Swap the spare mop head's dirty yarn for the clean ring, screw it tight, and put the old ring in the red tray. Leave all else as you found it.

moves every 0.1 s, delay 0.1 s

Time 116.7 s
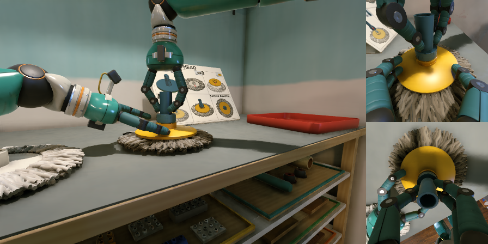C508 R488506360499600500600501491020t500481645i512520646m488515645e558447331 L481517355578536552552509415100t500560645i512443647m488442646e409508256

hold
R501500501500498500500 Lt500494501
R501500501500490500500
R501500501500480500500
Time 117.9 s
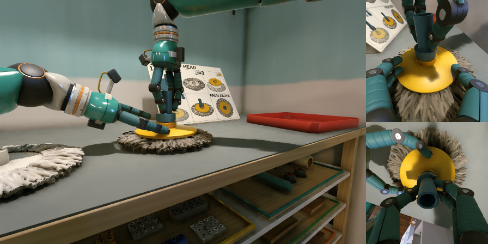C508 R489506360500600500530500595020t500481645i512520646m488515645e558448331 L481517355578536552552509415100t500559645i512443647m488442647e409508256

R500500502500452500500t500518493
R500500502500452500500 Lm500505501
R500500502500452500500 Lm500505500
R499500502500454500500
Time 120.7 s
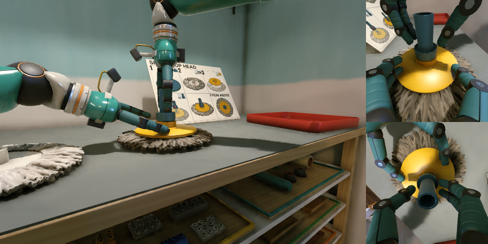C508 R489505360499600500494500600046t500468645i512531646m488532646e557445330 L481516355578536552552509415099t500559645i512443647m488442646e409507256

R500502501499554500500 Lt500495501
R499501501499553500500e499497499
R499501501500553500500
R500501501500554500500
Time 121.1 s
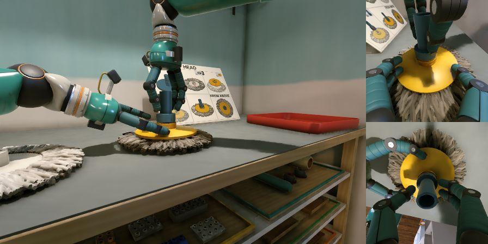C508 R489506360499600500575501567046t500468645i512531646m488532646e557445330 L481517355578536552552509415099t500559645i512443647m488443646e409508256

R500501501500554500500e499498499
R499500501500554500500
R500500501499554500500
R500500501499553500500e499496499 L499510500m500504501
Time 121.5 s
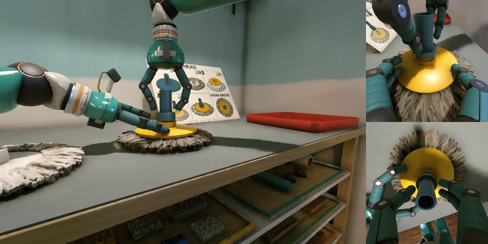C508 R489505360499600500600501492046t500468645i512531646m488532646e557442329 L481516355578536552552509415099t500559646i512443647m488443646e409508256

R500501501500554500500
R500501501500554500500e499497499
R499501500500553500500 L499511501
R500501501499553500500 Lt500496501
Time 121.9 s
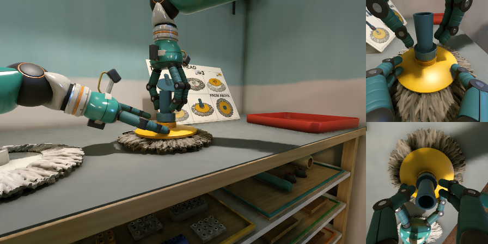C508 R489505360500600500563501422046t500468645i512531646m488532646e557441329 L481517355578536552552509415099t500559646i512443647m488442647e409508256

R500500501499554500500e498497499
R500501502499554500500
R500501501500554500500
R499500501500554500500e498496498 L499511500
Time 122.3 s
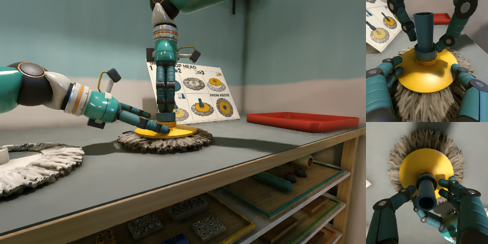C508 R489505360499600500487500401046t500468645i512531646m488532646e556439328 L481516355578536552552509415099t500559646i512443647m488443647e409508256

R500500501499554500500 Lm500503501
R501501501499553500500
R500500501500553500500e499496499 Lt500497500
R499501501500554500500e499500501
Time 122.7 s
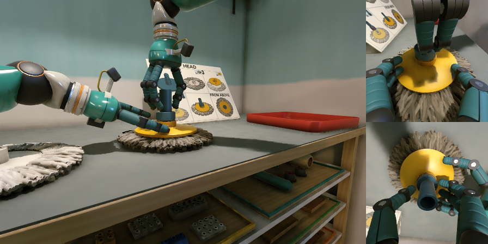C508 R489504360499600500420500441046t500468645i512531646m488532646e555437327 L481516355578536552552509415099t500559646i512443647m488442647e409507256

R500502501499552500500
R500502501499542500500e500501500
R500500501500531500500 Lt500498500
R500501501500517500500 Lm500503500
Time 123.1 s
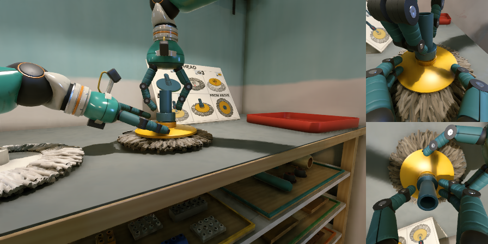C508 R489505360499600500400499501046t500468645i512531646m488532646e555437327 L481516355578536552553509415099t500559645i512443647m488442647e409508256

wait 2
Rt500503500i500496500m500497500 Lt500498501
Rt500504500m500496500
Ri500496500
Rt500504500i500496500m500496500
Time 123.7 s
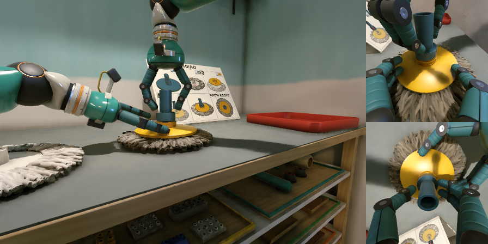C508 R489505360499600500400499505041t500471645i512528646m488529646e555437327 L481516355578536552553509415099t500559646i512443647m488443647e409508256

Rt500504500i500496500m500496500
Rt500504500i500496500 Lm500502500
Rt500504500i500496500m500496500
Rt500504500i500496500m500496500
Rt500504501i500496501m500496501
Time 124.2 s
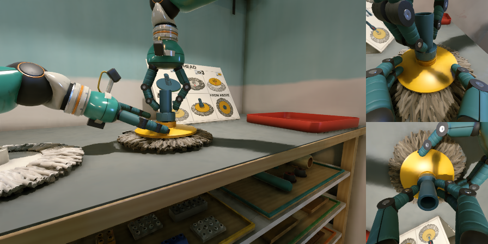C508 R489505360499600500400499505030t500476645i512522646m488524646e555437327 L481516355578536552552509415099t500559646i512443647m488443646e409508256

Rt500504501i500496501m500496501 Lt500499501
Rt500501500i500496500m500496500 Lt500499500
Rt500499500i500499500m500495500 Lm500501501
Rt500507497i500495498m500495498
Rt500519493i500486495m500488496
Rt500528487i500480491m500481492
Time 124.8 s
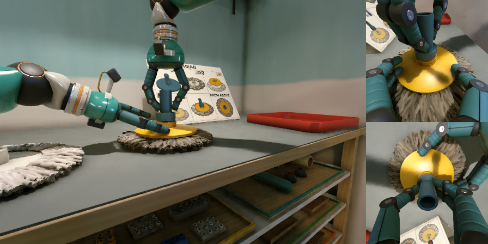C508 R489505360499600500400499505022t500480645i512518646m488519646e555437327 L481516355578536552552509415099t500559646i512443647m488442647e409508256

R500500501t500526488i500480492
Rt500526488m500481492
Rt500525488
hold
hold
Lt500500501
Lt500500501
Lt500500501
R499499501 Lt500500499m500500499
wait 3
R499499501500489500500e501504502 Lm500500501
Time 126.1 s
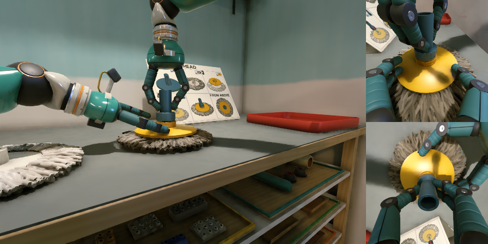C508 R489505360499600500400499505021t500481645i512518646m488519646e555437327 L481516355578536552553509415099t500559645i512443647m488442646e409508256

R499499501500476500500
R499499501500463500500t500528486i500478491m500479491 Lt500500501m500500501
R499499501500453500500m500478491
R499499501500448500500e501506503
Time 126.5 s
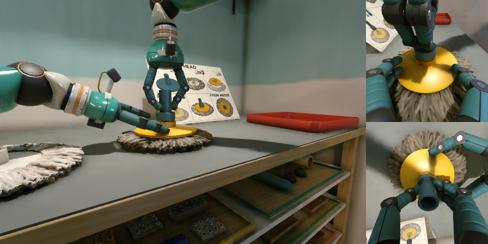C508 R489505360500600500411500455020t500481645i512517646m488519646e555438327 L481516355577536552553509415099t500559645i512443647m488442647e408508256

R499499501500447500500
R499499501500446500500
R499499500500446500500e501505502
R499499500500447500500
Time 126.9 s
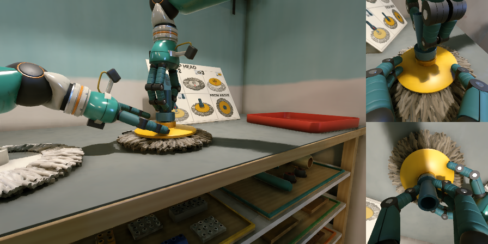C508 R489505361500600500461500408020t500481645i512517646m488519646e556440328 L480517355577536552553509415099t500559646i512443647m488442647e408508256

R499499500500447500500
R499499500500447500500e501504502
R499499500500447500500 Lt500501500
R500499500500446500500
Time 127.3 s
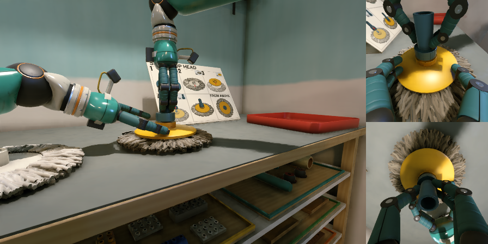C508 R489505361500600500539500408020t500481645i512517646m488519646e556442329 L481517355578536552553509415100t500559646i512443647m488442647e409508255

R500499499500446500500e502505501
R500499499500447500500
R500499499500447500500
R500499499500446500500e502504501
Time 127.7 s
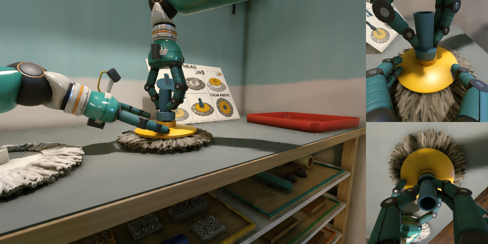C508 R488505361500600500596500473020t500481645i512517646m488519646e556444330 L481516355578536552552509415100t500560646i512443647m488442647e409508256

R500499499500447500500 L499510500
R501499499500447500500
R501498499500447500500e502503501
R501498499500447500500 Lm500499500
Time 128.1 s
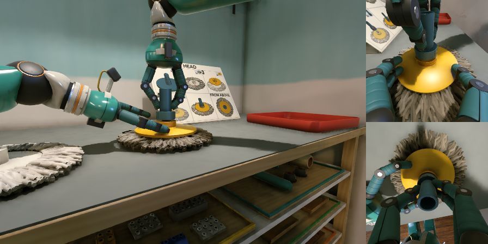C508 R488504360500600500587500550020t500481645i512517646m488519646e557445330 L481516355578536552552509415100t500560646i512443647m488443647e409507256

R501499500500446500500
R501499500500446500500e502504501
R502498500500447500500 Lt500500499
R502498500500447500500
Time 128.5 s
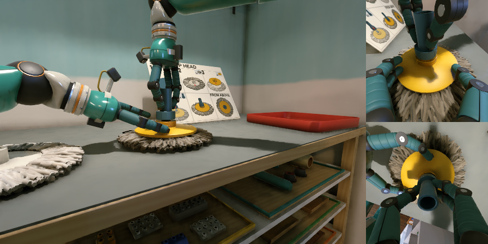C508 R488504360499600500533500594020t500481645i512517646m488519646e557446331 L481516355578536552552509415100t500560646i512443647m488442647e409507256

R501498500500447500500e501503501
R501498501500447500500
R501498501500449500500 L499511500t500499501
R501498501500458500500e500502501
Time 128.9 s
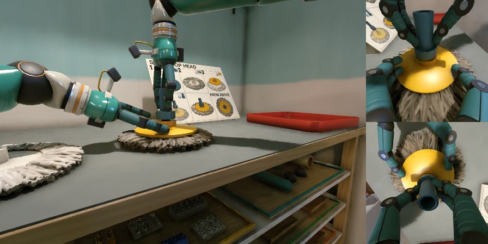C508 R489504360499600500448500586020t500481645i512518646m488519646e558447331 L481516355578536552552509415100t500559645i512443647m488442647e409507256

R500498501500469500500
R500498501500483500500
hold
hold
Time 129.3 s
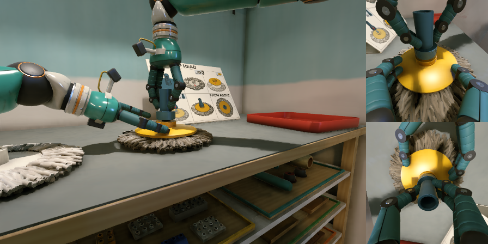C508 R489504360499600500426500567020t500481645i512517646m488519646e558448331 L481516355578536552552509415100t500559645i512443647m488442647e409507256

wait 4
R500500501
hold
hold
hold
R500501501 Lm500501500
hold
hold
hold
Rt500520491i500484494m500484494
Rt500506498i500495499m500495499 Lm500502500
Rt500499500i500501500m500501500
Rt500498500i500502500m500502500 Lt500501501
Rt500497500i500503500m500503500 Lm500502500
Rt500496500i500505500m500504500
Rt500491500i500510500m500509500
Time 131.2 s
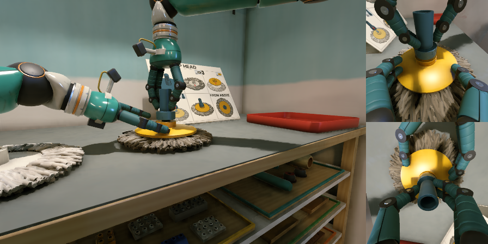C508 R489504360499600500426499567027t500477645i512521647m488522647e558448331 L481516355578536552553509415100t500559646i512443647m488442646e409508256

Rt500493500i500508500m500507500 Lt500500499m500502500
hold
hold
R500500500500502500500
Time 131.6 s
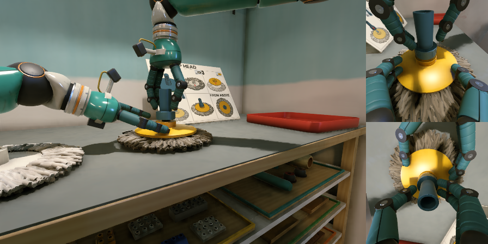C508 R489505360499600500426500567042t500470645i512529647m488529647e558448331 L481516355578536552552509415100t500559645i512443647m488441646e409507256

R500499501500508500500 Lt500501500
R500498501500518500500 Lm500503501
R500499501500534500500
R500500501499547500500e499498500
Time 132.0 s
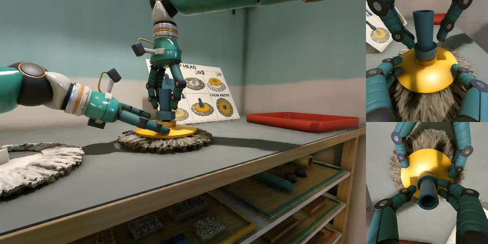C508 R489504360499600500441499581042t500470645i512529647m488529647e558447331 L481516355578536552553509415100t500559645i512443647m488442646e409507256

R500500501499553500500
R500501500500554500500
R499501500500554500500e500499499
R500500501500554500500
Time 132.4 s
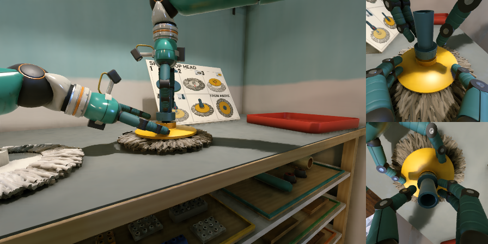C508 R489504360499600500506500600042t500470645i512529647m488529647e558446330 L481517355578536552553509415100t500560645i512443647m488442646e409508256

R500500501499554500500 Lm500503501
R500500501500554500500e499497499 Lt500500501
R500501501500553500500
R500501501500553500500
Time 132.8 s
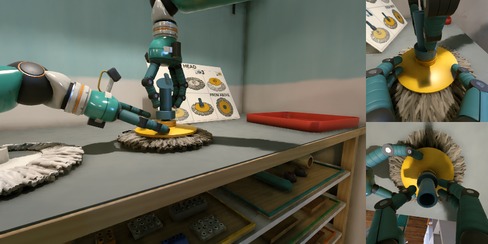C508 R489504360500600500582500557042t500470645i512529647m488529647e557444330 L481516355578536552553509415100t500559646i512443647m488442647e408508256

R500500501499554500500e499497499
R499501501499554500500
R500501501500554500500
R500500501500554500500e500497499 Lt500500499
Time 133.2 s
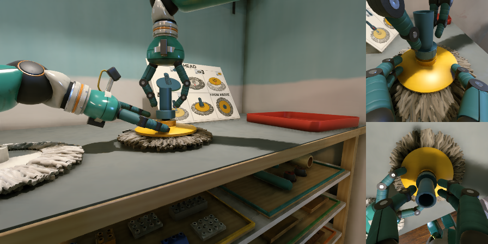C508 R489503361500600500599500490042t500470645i512529647m488529647e557443329 L481516355578536552553509415100t500559646i512443647m488442647e408507256

R500500501500553500500
R500501501499553500500
R499501500499554500500e499497499
R500501501500554500500
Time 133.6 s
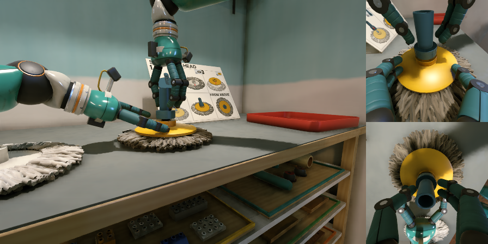C508 R489503360499600500553500415042t500470645i512529647m488529647e556441329 L481516355578536552553509415100t500559645i512443647m488442647e409507256

R500501501500554500500
R500500500499554500500e499497499
R500500501499554500500
R500501501500553500500
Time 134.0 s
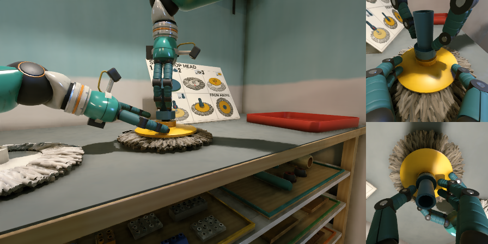C508 R489503360500600500475500403042t500470645i512529647m488529647e556439328 L481516355577536552553509416100t500559645i512443647m488442647e409507256

R499500501500553500500e498496498 Lt500500501m500503500
R500500501499554500500
R500501501499554500500
R500500501500551500500e499496499
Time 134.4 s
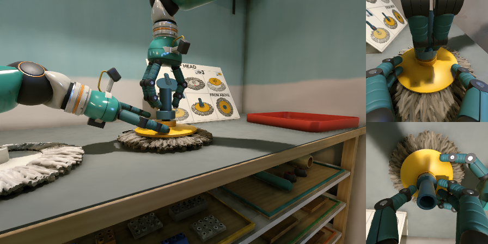C508 R489503361499600500413499451042t500470645i512529647m488529647e555437327 L481516355578536552553509415100t500559646i512443647m488442647e409507256

R500501500500541500500 Lt500499500
R500501500500529500500e500501501
R499501500500515500500
R500501501499505500500
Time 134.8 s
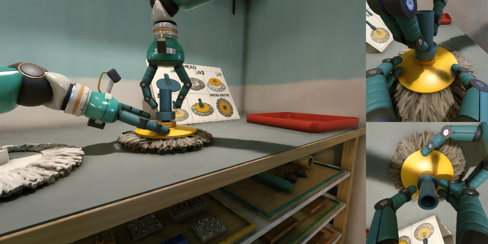C508 R489504360500600500400499503042t500470645i512529647m488529647e555437327 L481517355578536552553509415100t500559646i512443647m488442646e409508256

hold
Rt500505500i500495500m500495500
hold
Ri500495500m500495500
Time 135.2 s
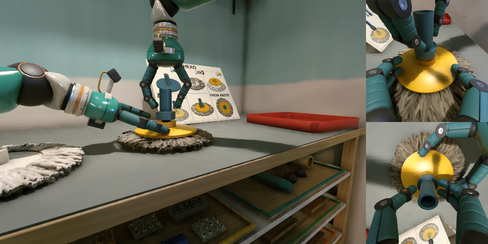C508 R489504360499600500400500505039t500472645i512527647m488528647e555437327 L481516355578536552553509415100t500559645i512443647m488442646e409508256

Rt500505500i500495500m500495500
Rt500504500i500495500m500495500
Rt500504500i500495500m500495500
Rt500504500i500495500m500495500
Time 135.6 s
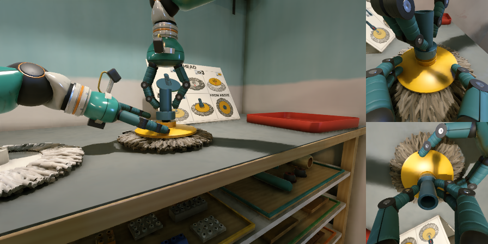C508 R489504360500600500400500505028t500477645i512522647m488522647e555437327 L481516355578536552553509415100t500559645i512443647m488442646e409508256

Rt500499500i500495500m500499500
Rt500499500i500495500 Lm500504501
Rt500501500i500499500m500498500
Rt500513496i500491497m500489497
Rt500522492i500485494m500483494
Rt500519492i500486494m500485494
Rt500520491i500485493m500483493
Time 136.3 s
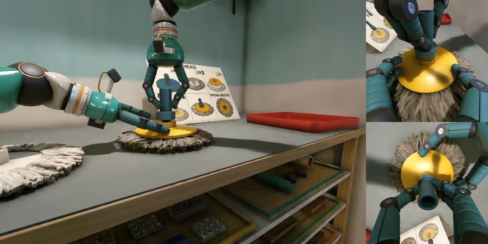C508 R489504360500600500400500505021t500480645i512516646m488520647e555437327 L481516355578536552553509415100t500559645i512443647m488442647e409508256

Ri500485494
hold
Rt500519492
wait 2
R500500502500489500500
R500500502500476500500
R500500502501463500500t500522490i500484493m500480492
R499500502501452500500t500525488i500482492m500478491e502506502
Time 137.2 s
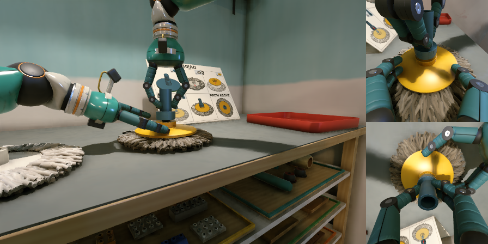C508 R489504360500600500402500481020t500480645i512516646m488520646e556437327 L481516355578536552553509415100t500559645i512443647m488442647e409508256

R499500502500447500500t500527486i500479491m500476490
R499500502500446500500i500480491
R498500501500446500500
R498500501500446500500e501506503 Lt500500501
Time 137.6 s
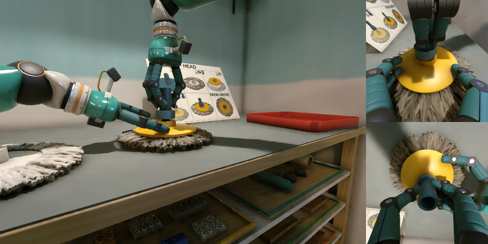C508 R489503361500600500443500418020t500481645i512515646m488520646e556439328 L480516355578536552553509415100t500559645i512443647m488442647e408507256

R498500500500446500500
R498501500500446501500 Lm500504501
R498500499500446500500e501505502
R498500499500446500500
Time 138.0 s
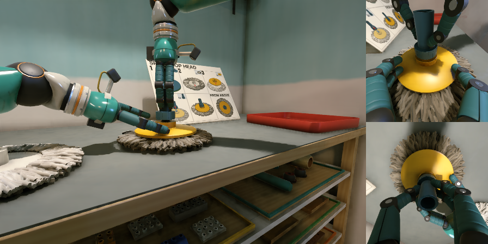C508 R489504361500600500520500402020t500480645i512515646m488519646e557442329 L480516355577536552553509416100t500560646i512443647m488442647e409507256

R498501499500446500500 Lt500499500
R498500498500446500500e500505501
R498500498500446500500 Lt500499499
R499501498499446500500 Lm500503500
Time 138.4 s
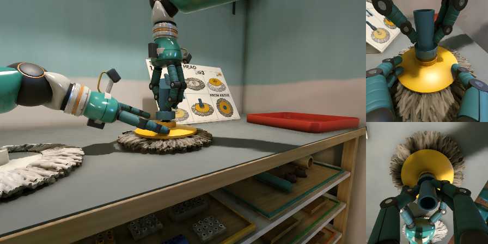C508 R489504361500600501578501437020t500480645i512515646m488519646e557443329 L480516355578536552553509415100t500560646i512443647m488443647e409508256

R499501498500446500500e501504502 L499510500
R500501497500446500500
R500501497500446500500 Lm500502500
R500501498500446500500e501504502 L499511499t500498501
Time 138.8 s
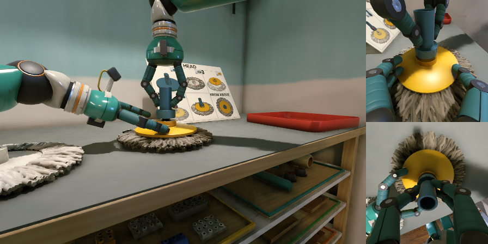C508 R488503361499600501599501512020t500480645i512515646m488519646e557444330 L481516355578536552552510415100t500561645i512443647m488443647e409507256

R501501499500446500500 Lt500497501
R501501499500446500500
R502500499500446499500e501505501 Lt500497501
R502500499500447499500 Lm500501501
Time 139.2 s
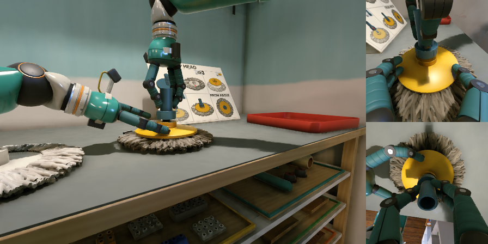C508 R488504361499600501560500580020t500480645i512515646m488519646e557446330 L481517355578536552552509415100t500560645i512443647m488443647e409508256

R502500500499447500500 Lt500497501
R502500501499446500500e502503501
R502500501500446500500 Lm500501500
R502501502501448500500i500481492
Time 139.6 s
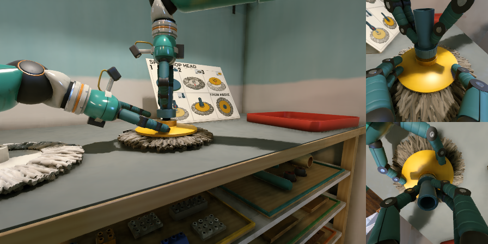C508 R488503360499600500475500597020t500480645i512515646m488519646e558447331 L481516355578536552552509415100t500560646i512443647m488442647e409507256

R502500502500458500500e501504501
R502500503500469499500 Lm500501500
R501501503500483500500
hold
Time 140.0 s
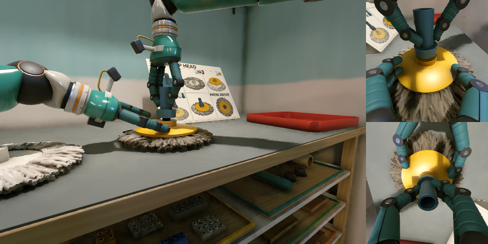C508 R489503360500600500427500568020t500480645i512515646m488519646e558448331 L481516355578536552552509415100t500559646i512443647m488442647e408507256

hold
Lt500498500
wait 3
L498511501
R501500502
hold
R500499502 Lm500501500
hold
R500501501
hold
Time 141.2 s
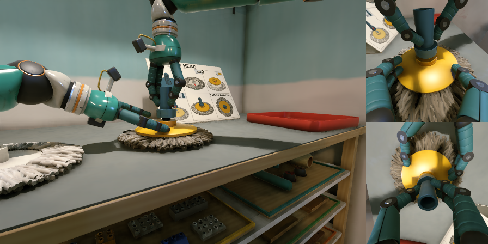C508 R489503360499600500426499567020t500481645i512515646m488519646e558448331 L481516355578536552552509415100t500560645i512443647m488442647e409507256

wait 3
Ri500482493
Rt500522490i500485495m500480492
R500501502t500509497i500494498m500492498
Rt500499500i500501500m500501500
Rt500498500i500502500m500502500
Rt500497500i500503500m500503500
Rt500497500i500504500m500504500
Rt500491500i500512500m500508500
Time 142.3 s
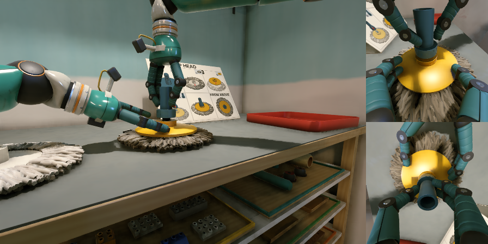C508 R489503360499600500426499567027t500477645i512519646m488523647e558448331 L481516355578536552552509415100t500560645i512443647m488442647e409507256

Ri500513500m500506500
R500500501t500495500i500509500 Lt500497501
Ri500503500
hold
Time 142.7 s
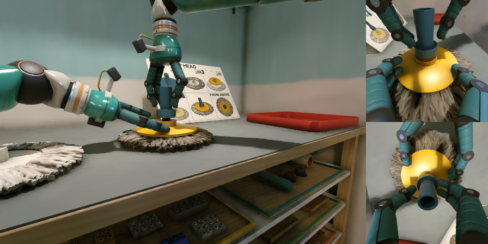C508 R489503360499600500426499567042t500470645i512530646m488529647e558448331 L481516355578536552552509415100t500560646i512443647m488442647e408507256

R500501502500507500500
R501502503500516500500
R501502503500531500500
R500501502499545500500
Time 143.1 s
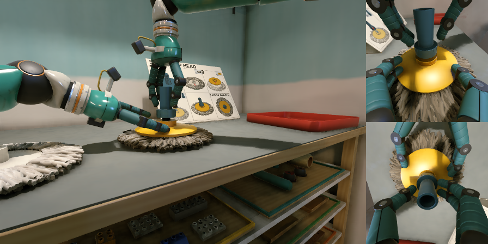C508 R489503361499600500446499584042t500470645i512529646m488529647e558447331 L481516355578536552552509415100t500559646i512443647m488442647e408507256

R500500501499552500500e499499500 Lm500500501
R500500501500554500500 Lt500497500m500500501
R500501501500554500500 Lm500500501
R500501501500554500500e499497499 Lm500500499
